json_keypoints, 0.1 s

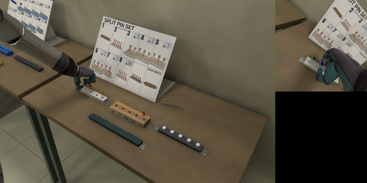R 578 439 35, 5 2 -100, 96 26 5, 15, tips 17 26 107, 17 68 108, 6 44 74, -10 40 66, -21 39 59. Base. Camera 181 -442 725, 50 62 -61, 78 -63 0
{"arm": {"points": [571.7, 437.4, 155.2, 561.1, 434.8, 34.5, 594.7, 443.8, 36.3], "thumb": [17.0, 25.8, 106.5], "index": [17.4, 67.6, 107.9], "middle": [6.0, 43.7, 73.7], "ring": [-10.1, 40.1, 66.3], "little": [-21.3, 39.2, 59.4]}, "base": [0.0, 0.0, 0.000]}

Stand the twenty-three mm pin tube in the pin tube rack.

{"arm": {"points": [572.7, 437.5, 155.6, 561.9, 435.0, 34.8, 595.9, 444.1, 36.7], "thumb": [17.4, 25.8, 106.4], "index": [17.3, 68.3, 107.5], "middle": [5.9, 43.8, 73.7], "ring": [-10.2, 40.3, 65.8], "little": [-21.4, 39.6, 59.0]}, "base": [-0.2, 0.0, 0.000]}
